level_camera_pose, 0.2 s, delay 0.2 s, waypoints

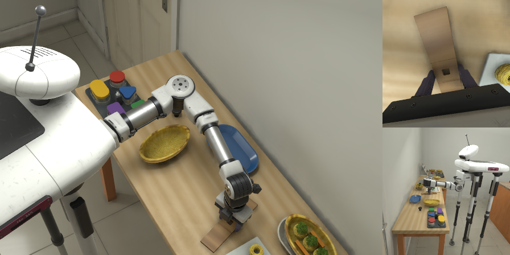R 191 1405 705, 0 100 0, 74 0 -67, 55. Base. Camera 1418, 4 79 61, 100 -5 0
R548851426500600500574500433055 B500500500

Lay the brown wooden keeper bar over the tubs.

R548845426501600500574500432042
